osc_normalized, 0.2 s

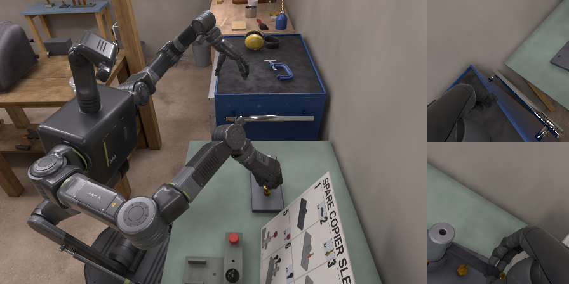R 613 7 927, 1 6 -100, 99 11 2, 12, tips 15 33 124, 24 60 125, 6 59 126, -10 43 56, -22 42 51. L 393 430 1058, 0 0 -100, -100 0 0, 96, tips 15 12 123, 21 -106 124, 4 -106 125, -13 -107 122, -28 -104 102. Base. Camera 681 -625 1617, -26 72 -64, 95 30 -6

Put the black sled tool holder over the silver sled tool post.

[-0.007, 0.030, -0.002, 0.000, 0.000, 0.000, 0.99, 0.008, -0.001, 0.001, 0.000, 0.000, 0.000, 0.000, 0.000, 0.000, 0.000, 0.000, 0.000, 0.000, 0.000, 0.000, 0.000, 0.000, 0.000, 0.000, 0.000, 0.000, -1.00, 0.000, 0.000, 0.000, 0.000, 0.000, 0.000, 0.000, 0.000, 0.000, 0.000, 0.000, 0.000, 0.000, 0.000, 0.000, 0.000, 0.000, 0.000]
